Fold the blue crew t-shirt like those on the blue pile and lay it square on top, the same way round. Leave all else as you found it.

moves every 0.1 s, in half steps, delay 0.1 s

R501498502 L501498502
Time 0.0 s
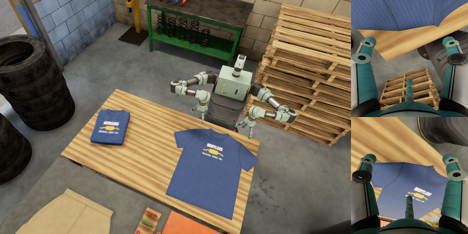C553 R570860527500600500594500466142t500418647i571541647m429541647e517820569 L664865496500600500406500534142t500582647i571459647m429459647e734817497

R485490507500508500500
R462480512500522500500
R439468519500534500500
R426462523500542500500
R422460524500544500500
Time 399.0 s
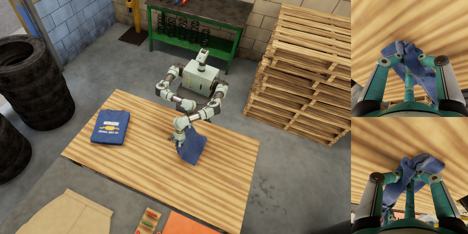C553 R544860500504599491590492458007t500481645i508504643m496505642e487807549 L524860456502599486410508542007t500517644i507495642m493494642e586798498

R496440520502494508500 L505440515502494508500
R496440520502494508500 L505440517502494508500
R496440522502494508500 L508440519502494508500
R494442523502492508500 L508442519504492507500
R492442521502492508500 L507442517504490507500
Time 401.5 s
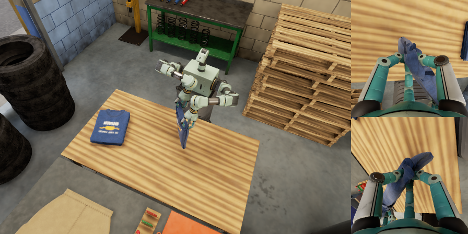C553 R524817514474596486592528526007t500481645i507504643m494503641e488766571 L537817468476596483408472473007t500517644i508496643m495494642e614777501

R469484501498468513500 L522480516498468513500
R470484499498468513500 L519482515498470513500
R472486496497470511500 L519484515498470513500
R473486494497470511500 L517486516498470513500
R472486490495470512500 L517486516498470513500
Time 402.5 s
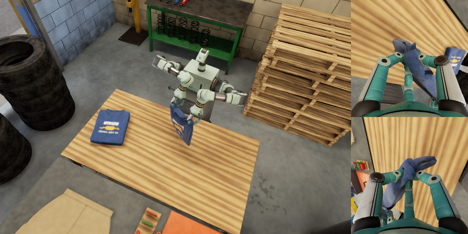C553 R513812510469590470570543556007t500481645i506505642m493502642e482764577 L544813472470590468430457443007t500517644i509496643m496494641e628777503

R478494482493474511500 L511490515495474510500
R478494484494474508500 L510490513495474510500
R480494483494474508500m531484472 L511492515495474510500
R482492483492474509500 L512492513494476508500
R484492482492476509500 L510494513494476508500
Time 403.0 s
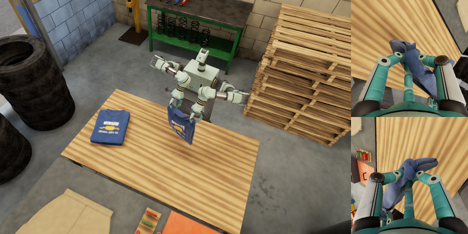C553 R509811505469587461556549566006t500481645i505505642m493502642e478765579 L546811474471587460444450434007t500517644i509497643m496494641e631776504

R484494482492476507500 L509494514494476508500
R483494480492476507500 L509494514494476508500
R483494480492476507500 L506494513494478506500
R485494479492478507500 L506494513494478506500
R487494479493478504500 L505494511494478506500
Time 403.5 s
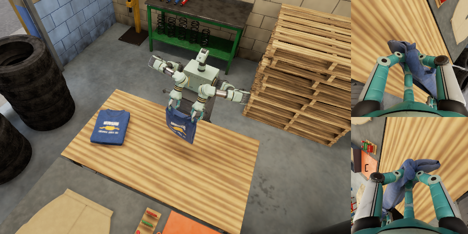C553 R506811501472583452543555571006t500481645i505505642m493502642e474767580 L548811476473584452457445428007t500517644i509497643m497494641e632775505

R487494479493478504500 L504494511494478506500m525519474
R487494477493478504500 L503494510493478504500
R487496477493478504500 L503494510493480504500
R487496477493480504500 L503496510493480504500
R489496478493482504500 L502496508493482504500
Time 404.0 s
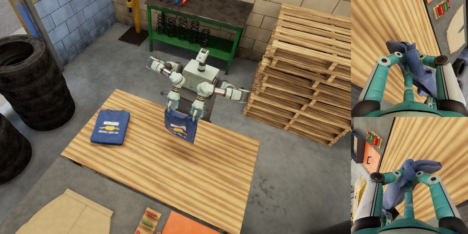C553 R504810495478580444529560574006t500481645i504505642m492502642e471770580 L549810477478580444471440426007t500517644i510497643m497494641e631772506

R491496486494486502500 L502498506495486504500
R496498493496492501500 L499496504
L499496504
hold
hold
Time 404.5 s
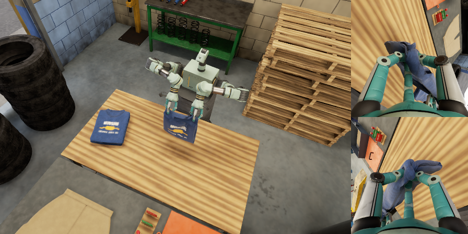C553 R503810493480579442526562574006t500481645i504505642m492502642e469772580 L549810477480579442475438425007t500517644i510497643m497494641e630771507

hold
hold
hold
hold
hold
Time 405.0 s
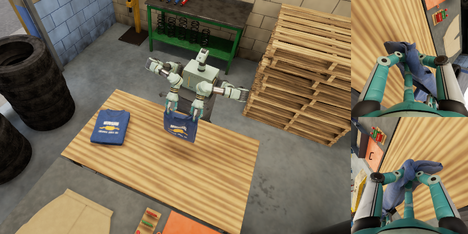C553 R503810493480579442526562574006t500481645i504505642m492502642e469772580 L549810477480579442475438425007t500517644i510497643m497494641e630771507

hold
hold
hold
hold
hold
hold
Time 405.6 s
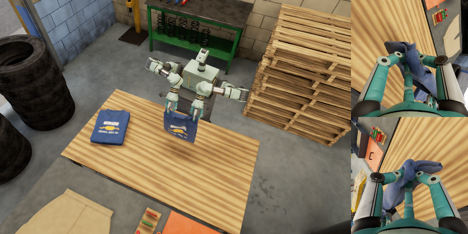C553 R503810493480579442526562574006t500481645i504505642m492502642e469772580 L549810477480579442475438425007t500518644i510497643m497494641e630771507

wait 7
B500497501
B500490503
B500482505
B499475506
B499467508
B499460510
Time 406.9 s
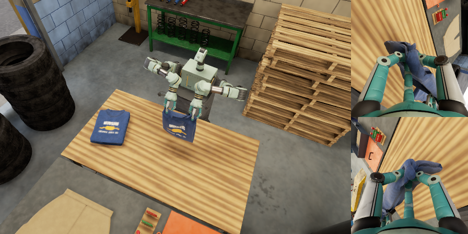C553 R498810496481579441525562575006t500481645i504505642m492502642e460772584 L544810481481579441476438425007t500518644i510497643m497494641e622771513

B500454513
B499448514
B499443515
B499438516
B500434517
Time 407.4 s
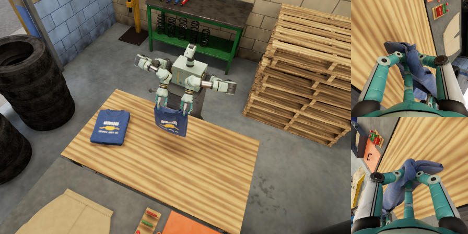C553 R481810506484579441521562576006t500481645i504505642m492502642e437772592 L527810493484579441480438424007t500517644i510497643m497494641e603771530

B500431518
B499429519
B499427519
B499427519
B499427519
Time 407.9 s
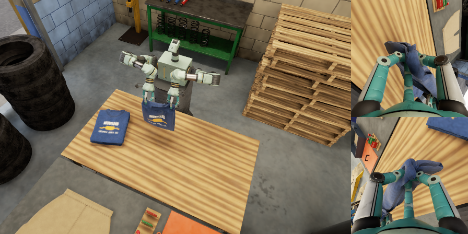C553 R455810518488579440516562577006t500481645i504505642m492502642e406772600 L502810508488579439485438423007t500517644i510497643m497494641e576772550

B499428519
B500430519
B500433518
Li466516470m522519476 B499436517
Lt500471482 B499440515
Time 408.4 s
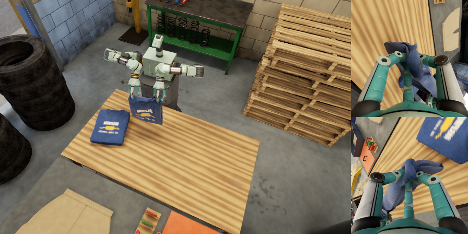C553 R429810528492579439510562578006t500481645i504505642m492502642e375772607 L477810521492579439490438422007t500517644i510498643m501494640e548772568

B499445514
Rt500530481 B500451513
B500458512
B499465509
Rm533484471 B499471507
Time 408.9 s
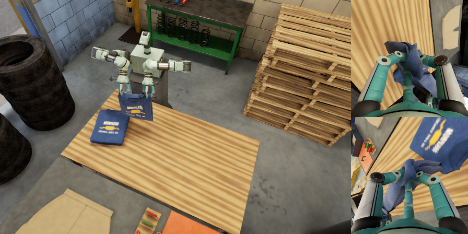C553 R410810534495579438507562578006t500481645i504505642m492502642e354772610 L458810530495579438494438422007t500517644i511498643m501494640e529772579

B500478506
B500486504
hold
hold
hold
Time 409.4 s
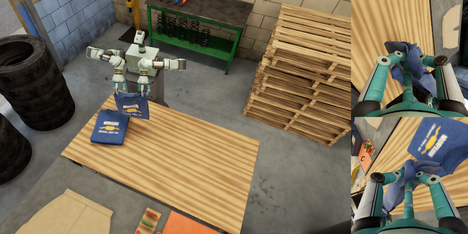C553 R404810535496579438505562579006t500481645i504505642m492502643e349772610 L452810532496579438495438421007t500517644i511498643m501494640e524772582

hold
hold
hold
hold
hold
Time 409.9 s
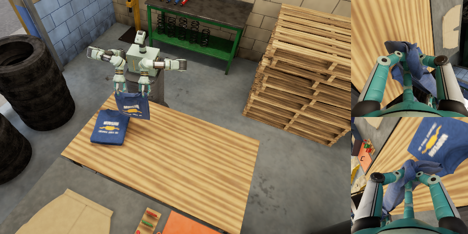C553 R405810535496579438505562579006t500481645i503505642m492502643e349772610 L453810532496579438496438421007t500517644i511498643m501494640e524771582

hold
hold
hold
hold
hold
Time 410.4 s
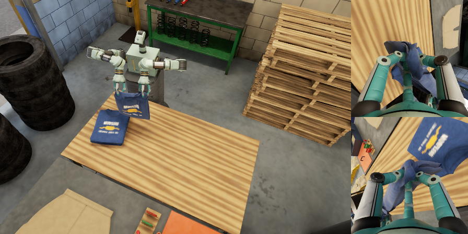C553 R405810535496579438505562579006t500481645i503505642m492502643e349772610 L453810532496579438496438421007t500517644i511498643m501494640e524771582

hold
R496496501 L496500501
R492496496 L493500498498500501500
R486496490496498501500 L487502492496500501500
R482500483494498502500 L481502485494500500500
R475502474492498500500 L475502479492498500500
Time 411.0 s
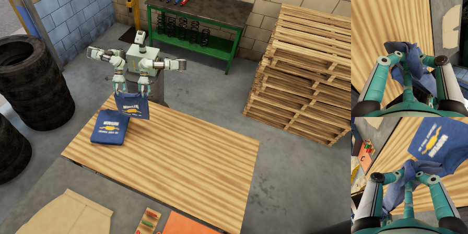C553 R404810534496578438505562578006t500481645i503505642m492502643e348772610 L452810531496578438496437422007t500517644i511498643m501494640e522772581

R469502468490498501500 L470502472490498501500
R463502461487498500500 L464504465488498502500
R457504457485496500500 L460504458485498500500
R453504450485496500500 L454504454484496501500
R449506445484496501500 L451506450484496501500
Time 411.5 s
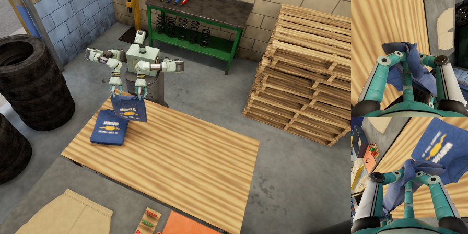C553 R398811526497574432504568573006t500481645i503505642m492502643e344777609 L445811524496573432497432427007t500518644i511498643m502494639e515773577

R446506439482496502500 L447506445482496502500
R445508438482496502500 L444506442482496502500
R442508434480496502500 L441506439480496502500
R441508430479496500500 L439506437479496500500
R438508427479496500500 L438508435479496500500
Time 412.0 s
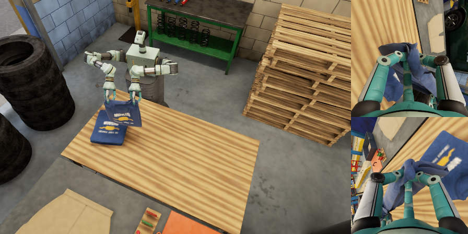C553 R387813513498565424501576565006t500481645i503505642m492502642e338785608 L435813512498565424499424435007t500518645i511498643m502494639e503776572

R437510425479496500500i476481474 L436510436479496500500
R435508426477496501500i479481476 L436510436477496501500t500470481
R435508426477496501500t500530481m533485470 L436510436477496501500
R436508428477496501500 L438508435477496501500
R438508429477496501500 L440508435477496501500e415534489
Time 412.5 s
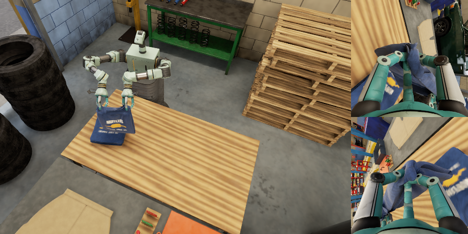C553 R374815498501554416500584554007t500481645i498505639m491500643e335795605 L422815498501554416501416446007t500518645i511498643m502494639e488781568

R439508431479496500500i480482477 L442510434479496500500e412532494
R441508432479496500500 L442510436479496500500e408530499
R446506433479496500500 L444510440479498500500e411532503
R449506436481498500500i480482478 L447508445481498500500e413540502
R452506441481498500500 L452504448482498502500
